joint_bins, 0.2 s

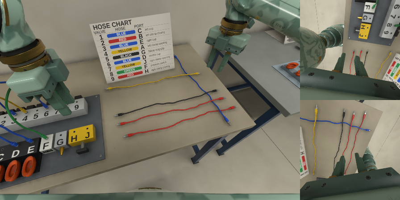R joints 89 38 -78 80 136 -127 -47, 519 -236 251, -11 3 -99, -71 -70 5, 31. L joints 89 57 -70 131 150 -124 40, 315 208 297, -11 -11 -99, 98 18 -13, 29. Torso joints 414. Base. Head 0 53. Camera 117 1 582, 60 0 -80, 0 -100 0

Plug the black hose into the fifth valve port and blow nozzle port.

128 127 128 127 128 128 128 71 127 129 128 127 128 128 127 67 128 128 128 128 128 128
